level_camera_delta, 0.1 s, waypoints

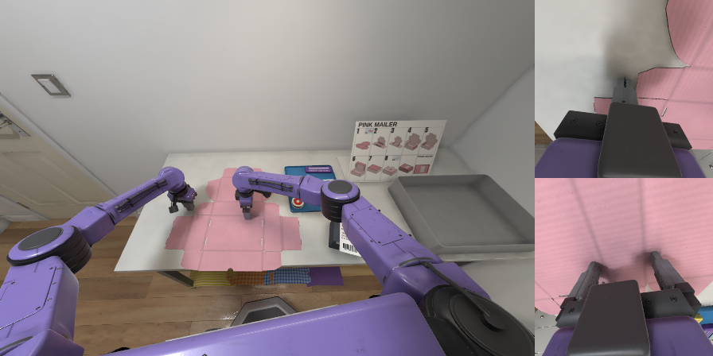R -85 712 415, 0 100 0, 0 0 100, 94. L -349 708 414, 1 100 0, 99 -1 -11, 2. Base. Head -9 50. Camera 727, 0 77 64, 100 0 0

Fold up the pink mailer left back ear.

R500508500500500500501 L506506500500500500504 B500500500
